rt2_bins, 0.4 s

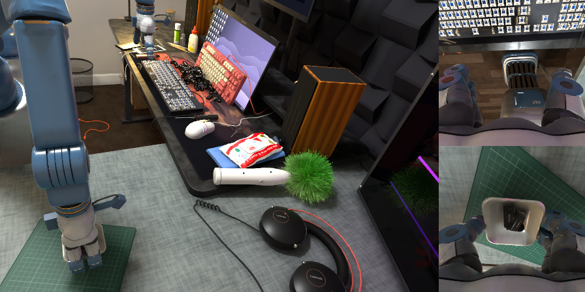R 200 -571 27, 3 3 -100, 1 -100 -3, 70, tips 0 -47 115, 15 46 117, -16 45 115. L 494 85 176, 0 0 -100, 0 -100 0, 115, tips 0 72 116, 15 -71 117, -15 -71 117. Camera 215 -976 583, 43 67 -60, 89 -43 16

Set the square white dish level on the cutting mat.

0 121 123 108 128 128 128 133 128 128 128 128 128 128 128 128 128 128 128 128 128 128 128 0 128 128 128 128 128 128 128 128 128
